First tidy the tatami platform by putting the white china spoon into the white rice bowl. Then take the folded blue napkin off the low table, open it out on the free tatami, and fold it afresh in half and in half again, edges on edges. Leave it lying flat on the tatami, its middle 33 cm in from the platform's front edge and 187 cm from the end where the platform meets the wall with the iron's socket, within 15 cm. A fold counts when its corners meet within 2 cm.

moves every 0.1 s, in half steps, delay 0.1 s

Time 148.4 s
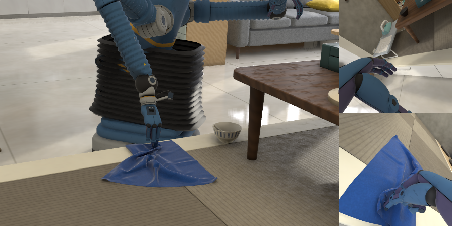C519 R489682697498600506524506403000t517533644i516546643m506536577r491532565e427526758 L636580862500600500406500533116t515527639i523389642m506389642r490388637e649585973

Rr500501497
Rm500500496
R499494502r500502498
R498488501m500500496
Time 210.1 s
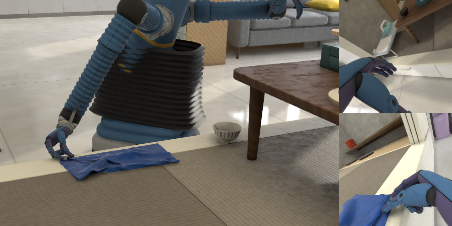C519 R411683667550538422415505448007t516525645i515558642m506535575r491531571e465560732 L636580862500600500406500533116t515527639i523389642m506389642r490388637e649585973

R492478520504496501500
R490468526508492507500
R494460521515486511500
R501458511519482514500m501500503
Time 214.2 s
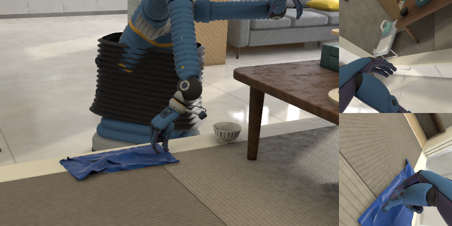C519 R498672662495598518414505450004t517528644i515559642m506534581r491531571e503526748 L636580862500600500406500533116t515527639i523389642m506389642r490388637e649585973

R504514495501522498500
R504520493501522498500
R504524495501518498500t499496498
R502522499501510498500m500500501
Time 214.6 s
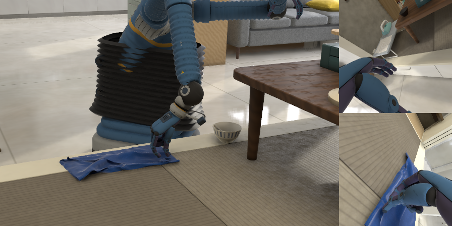C519 R499676661499598519408506462005t517527644i515560642m506534581r491531571e501532744 L636580862500600500406500533116t515527639i523389642m506389642r490388637e649585973

R502518501
R499512502t498494499
R499506502
hold
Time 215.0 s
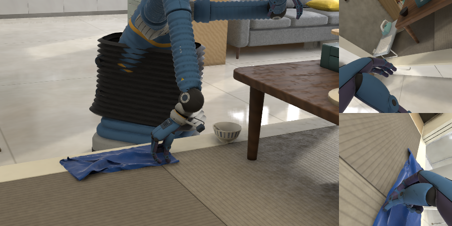C519 R500681660501598519406507466003t517529644i515560642m506535581r491531571e501536742 L636580862500600500406500533116t515527639i523389642m506389642r490388637e649585973

hold
Rt498495500m501500500
Rt497494500m500500499
Rt497494500
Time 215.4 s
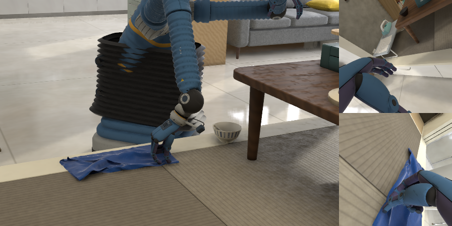C519 R500682661501598519406507466006t517526644i515560642m507534581r491531571e501536742 L636580862500600500406500533116t515527639i523389642m506389642r490388637e649585973

Rt498504500i499497500
Rt499505500i500495500
Ri500495500
Rt499504500i500494500
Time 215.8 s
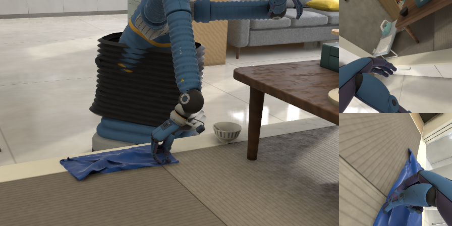C519 R500682661501598519406507466003t516527644i515557642m506534580r491531571e501536742 L636580862500600500406500533116t515527639i523389642m506389642r490388637e649585973

Ri500494500
Rt499504499i500494499
Ri500494499
Rt499504499i500494499
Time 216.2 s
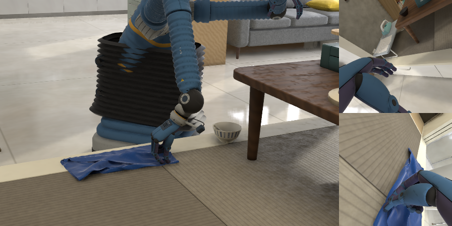C519 R500682661501598519406507466000t516530644i515550642m506535580r491531571e501536742 L636580862500600500406500533116t515527639i523389642m506389642r490388637e649585973

Rt499505499i500495500
Rt499505499i500495500
Ri500494499
Rt499503500i501495498
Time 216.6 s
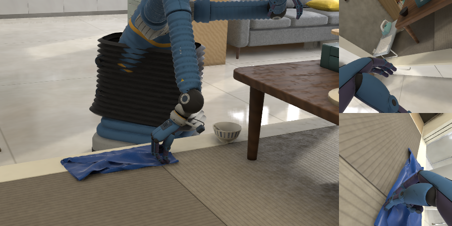C519 R500682661501598519406507466000t516532644i515548644m506535580r491531571e501536742 L636580862500600500406500533116t515527639i523389642m506389642r490388637e649585973

Rt499508500i502490496m501499497r500501497
Rm501500496r500500496
Rr500500496
Rt499509499m500500496r500501496
Rr500501496
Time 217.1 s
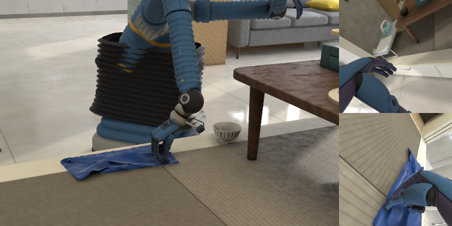C519 R500682661501598519406507466000t516532644i515547644m507535578r491532566e501536742 L636580862500600500406500533116t515527639i523389642m506389642r490388637e649585973

Rm500500496r500501497
Rm500500496r500501497
R499494502498500499500r500501497
R498488506494500498500m500500496r500501497e516500503
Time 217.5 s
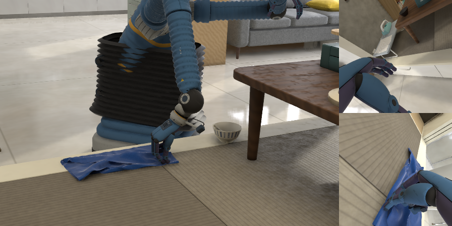C519 R499682661501598519406507466000t516532644i515547644m506536577r491533562e501536742 L636580862500600500406500533116t515527639i523389642m506389642r490388637e649585973

R497480510490500497500r500501498e517486512
R496466520480498496500e512462522
R494456525473496494500m500500496e507446531
R495456524475498492500e505454526
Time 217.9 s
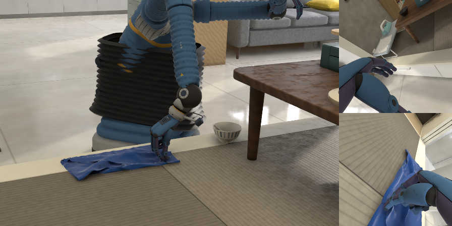C519 R499678663503600509407506464000t516532644i515547644m506536576r491535559e503531745 L637580862500600500406500533116t515527639i523389642m506389642r490388637e649585973

R495472515485498495500e502478513
R498488508m501500496e502498501
R499494504498500499500e501508496
hold
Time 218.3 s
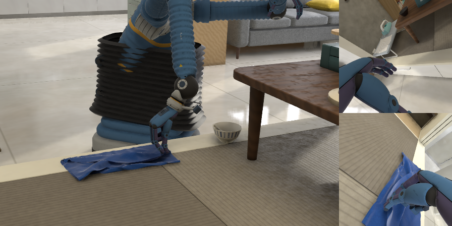C519 R499673665506600499407505463000t516532644i515547644m506536575r491535559e503522750 L636580862500600500406500533116t515527639i523389642m506389642r490388637e649585973

hold
Rm500500496
hold
hold
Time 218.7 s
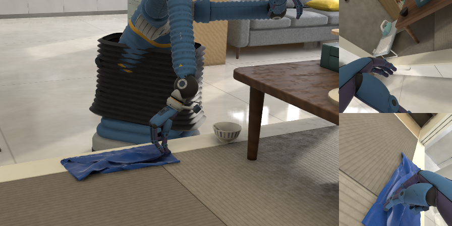C519 R499673665506600499407505463000t516532644i515547644m506536575r491535559e503521751 L636580862500600500406500533116t515527639i523389642m506389642r490388637e649585973

hold
R500496500e483514487
Re465514483
Rm500500496e455514482
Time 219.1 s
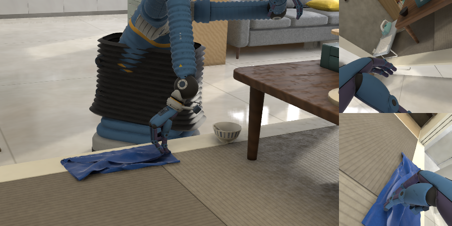C519 R498673664506600499407505463000t516532644i515547644m506536574r491535559e501522750 L637580862500600500406500533116t515527639i523389642m506389642r490388637e649585973

Re455516482
Re453518484
Rm501500496e453520484
Re451522483
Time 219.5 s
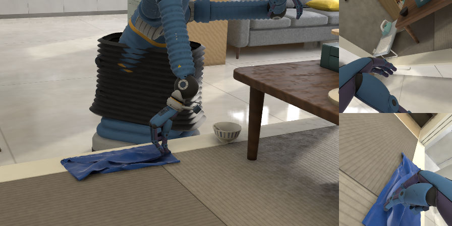C519 R499673664506600499407505463000t516532644i515547644m506536573r491535559e491522748 L636580862500600500406500533116t515527639i523389642m506389642r490388637e649585973

Re451522483
Rm500500496e453526484
Re453528484
Re451530483
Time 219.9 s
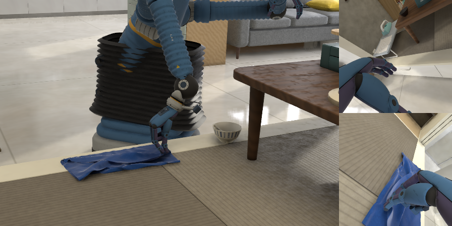C519 R499673664506600499407505463000t516532644i515547644m506536572r491535559e480524746 L636580862500600500406500533116t515527639i523389642m506389642r490388637e649585973

Re450530485
Re452534486
Re455538484
Re454536486
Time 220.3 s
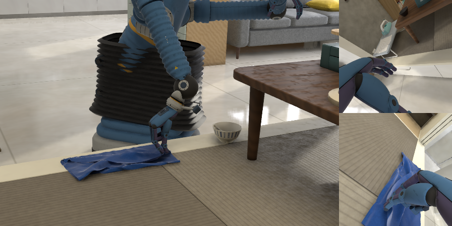C519 R498674664506600499407505463000t516532644i515547644m506536572r491535559e469528744 L636580862500600500406500533116t515527639i523389642m506389642r490388637e649585973

Re454538486
Re457542485
Re458542487
Re458544487
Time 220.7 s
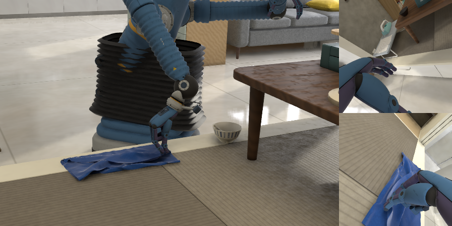C519 R499673664506600499407505463000t516532644i515547644m506536571r491535559e459533743 L636580862500600500406500533116t515527639i523389642m506389642r490388637e649585973

Re460546488
Re462546488
Re464546489
Re466548490
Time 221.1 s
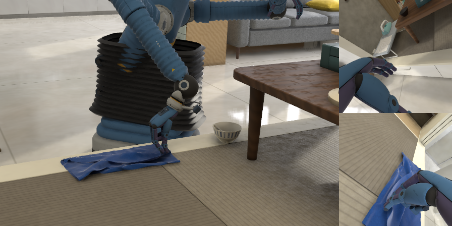C519 R499673664506600499407505463000t516532644i515547644m506536571r491535559e449540742 L636580862500600500406500533116t515527639i523389642m506389642r490388637e649585973

Re467548490
Re469548491
Re471548491
Re473548492
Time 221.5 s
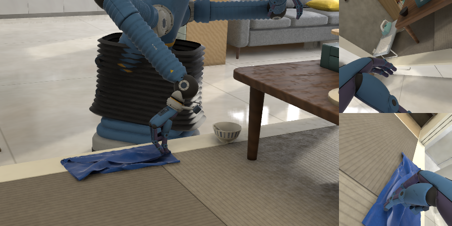C519 R499673664506600499407505463000t516532644i515547644m506536571r491535559e442547741 L636580862500600500406500533116t515527639i523389642m506389642r490388637e649585973

Re475548492
Re477546493
Re481546492
Re483544493
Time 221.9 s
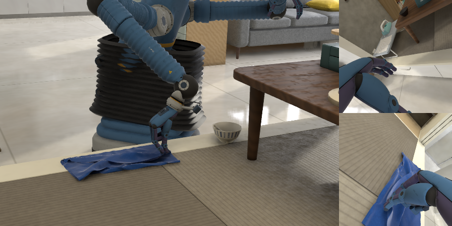C519 R499673664506600499407505463000t516532644i515547644m506536571r491535559e435553741 L636580862500600500406500533116t515527639i523389642m506389642r490388637e649585973

Re485542493
Re487542494
Re489540495
Re489540495
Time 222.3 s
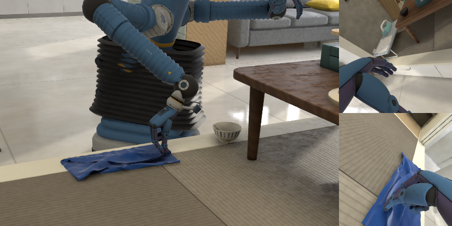C519 R499673665506600499407505463000t516532644i515547644m506536571r491535559e431559741 L636580862500600500406500533116t515527639i523389642m506389642r490388637e649585973

Re489540495
Re491538495
Re495536494
Re497532495
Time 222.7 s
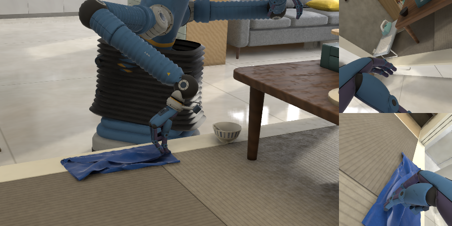C519 R499673665506600499407505463000t516532644i515547644m506536571r491535559e427565741 L636580862500600500406500533116t515527639i523389642m506389642r490388637e649585973

Re495532496
Re495534496
Re497534495
Re500534494
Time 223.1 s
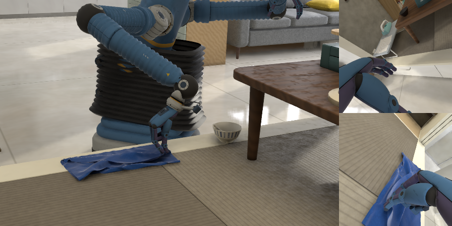C519 R499673664506600499407505463000t516532644i515547644m506536571r491535559e425570741 L636580862500600500406500533116t515527639i523389642m506389642r490388637e649585973

hold
Re501526496
Re499534496
hold
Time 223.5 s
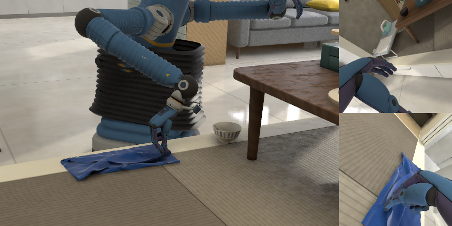C519 R498674665506600499407505463000t516532644i515547644m506536571r491535559e423574741 L636580862500600500406500533116t515527639i523389642m506389642r490388637e649585973

Re501524496
hold
Re504530495
hold
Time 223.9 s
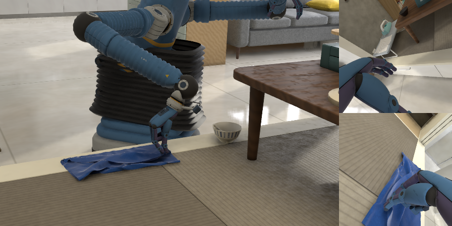C519 R499674665506600499407505463000t516532644i515547644m506536571r491535559e422578742 L636580862500600500406500533116t515527639i523389642m506389642r490388637e649585973

Re503526497
hold
Re503526497
Re503524497
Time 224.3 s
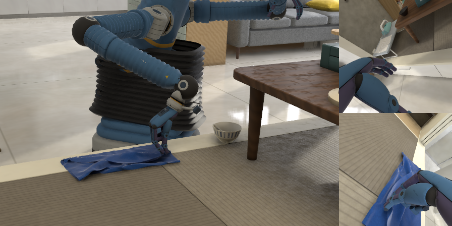C519 R499674665506600499407505463000t516532644i515547644m506536571r491535559e420582742 L637580862500600500406500533116t515527639i523389642m506389642r490388637e649586973

Re503524497
Re506526495
hold
Re505516497
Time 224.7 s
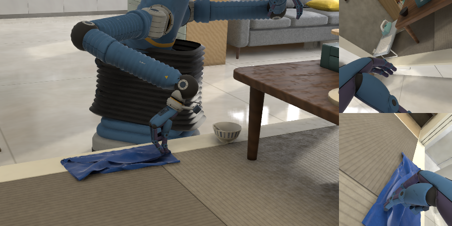C519 R499673664506600499407505463000t516532644i515547644m506536571r491535559e419587742 L636580862500600500406500533116t515527639i523389642m506389642r490388637e649585973

R499494504498500499500e500520500
R500488508494500498500
R499478518487498494500
R495470532478496491500
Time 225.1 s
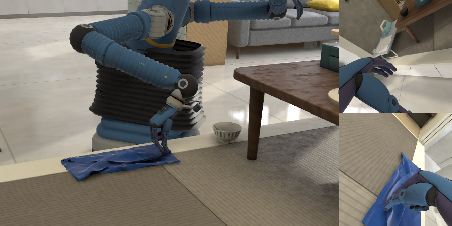C519 R499672665507600496407505463000t516532644i515547644m506536571r491535559e417590743 L637580862500600500406500533116t515527639i523389642m506389642r490388637e649586973

R492464541471496487500
R492464548469496486500
R489468549469494486500e442498539
R489476549469494484500
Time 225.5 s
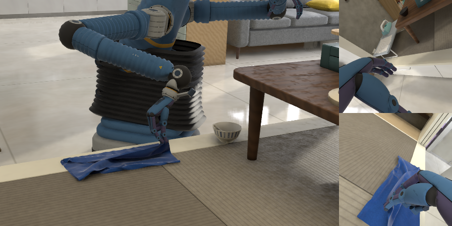C519 R498666673516596476409505459000t516532644i515547644m506536571r491535559e406587750 L636580862500600500405500533116t515527639i523389642m506389642r490388637e649586973

R487482550470494483500
R486490554471494485500
R484496554471494485500
R484504554470494483500e456502541
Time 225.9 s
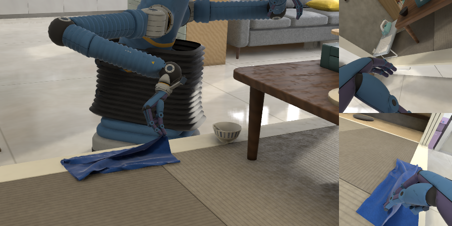C519 R496663682528586457412505453000t516532644i515547644m506536571r491535559e393586760 L636580862500600500406500533116t515527639i523389642m506389642r490388637e649585973

R482510553470494483500
R479518554470494483500e459508540
R478524552472494483500e461530540
R480528546476494484500e456568549
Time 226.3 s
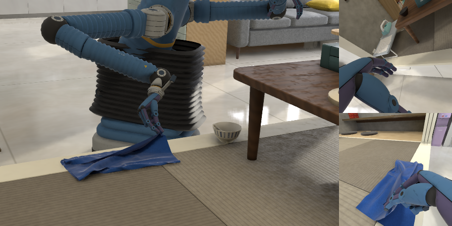C519 R492666692539570441414505449000t516532644i515547644m506536571r491535559e383587769 L636580862500600500406500533116t515527639i523389642m506389642r490388637e649585973

R483530541479494485500e455600559
R483536541479496485500e458620569
R486540540479496485500e463624574
R488536534485496489500e477608568
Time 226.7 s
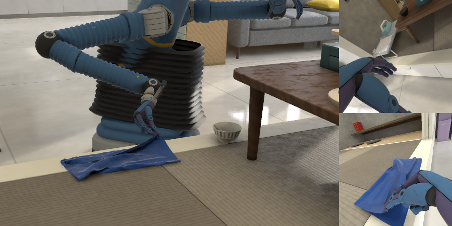C519 R489672701548555432417505445000t516532644i515547644m506536571r491535559e373605783 L636580862500600500406500533116t515527639i523389642m506389642r490388637e649585973

R491526522490498493500e486572548
R496508513e496534522
Re498514508
R498498501500498500500
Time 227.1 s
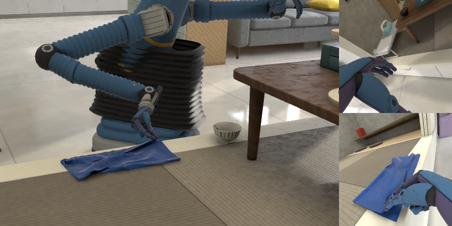C519 R488677705551549429418505444000t516532644i515547644m506536571r491535559e370621794 L636580862500600500406500533116t515527639i523389642m506389642r490388637e649585973

R500496500
hold
hold
hold
